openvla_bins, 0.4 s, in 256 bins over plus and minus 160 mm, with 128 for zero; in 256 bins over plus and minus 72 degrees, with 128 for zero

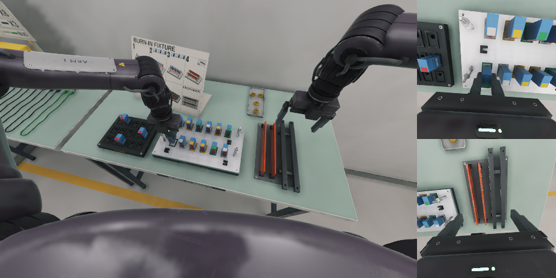R 302 -49 510, 0 54 84, 97 20 -12, 110. L -157 -14 618, 0 54 84, 97 19 -13, 19. Base. Camera 602, 0 -54 -84

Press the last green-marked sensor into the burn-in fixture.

128 128 128 128 128 128 255 127 128 129 128 128 128 0 128 128 128
